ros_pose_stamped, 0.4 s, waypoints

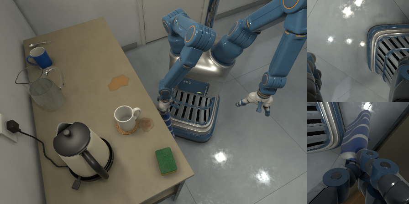R 368 -122 585, 1 0 -100, 97 -24 1, 0, tips 0 -3 115, 19 7 119, -20 7 119. L 291 330 721, 0 0 -100, 0 -100 0, 115, tips 0 72 116, 15 -71 117, -15 -71 117. Camera 951 52 1584, -51 -22 -83, -33 94 -4
right_pose: {position: {x: 0.3675, y: -0.1223, z: 0.5848}, orientation: {x: 0.789, y: 0.614, z: 0.006, w: 0.004}}
right_gripper: {position: 0.0000}
right_thumb: {thumb_x: 0.0000, thumb_y: -0.0031, thumb_z: 0.1154}
right_index: {index_x: 0.0188, index_y: 0.0069, index_z: 0.1189}
right_middle: {middle_x: -0.0196, middle_y: 0.0071, middle_z: 0.1191}
left_pose: {position: {x: 0.2905, y: 0.3302, z: 0.7213}, orientation: {x: 1.000, y: 0.000, z: -0.001, w: 0.000}}
left_gripper: {position: 0.1146}
left_thumb: {thumb_x: 0.0000, thumb_y: 0.0720, thumb_z: 0.1156}
left_index: {index_x: 0.0152, index_y: -0.0706, index_z: 0.1173}
left_middle: {middle_x: -0.0152, middle_y: -0.0706, middle_z: 0.1173}

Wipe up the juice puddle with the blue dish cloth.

right_pose: {position: {x: 0.3484, y: -0.1385, z: 0.6410}, orientation: {x: 0.581, y: 0.814, z: 0.001, w: -0.002}}
right_thumb: {thumb_x: 0.0000, thumb_y: 0.0089, thumb_z: 0.1067}
right_index: {index_x: 0.0147, index_y: -0.0032, index_z: 0.1129}
right_middle: {middle_x: -0.0155, middle_y: -0.0032, middle_z: 0.1134}
left_pose: {position: {x: 0.2904, y: 0.3301, z: 0.7215}, orientation: {x: 1.000, y: 0.000, z: 0.000, w: 0.000}}
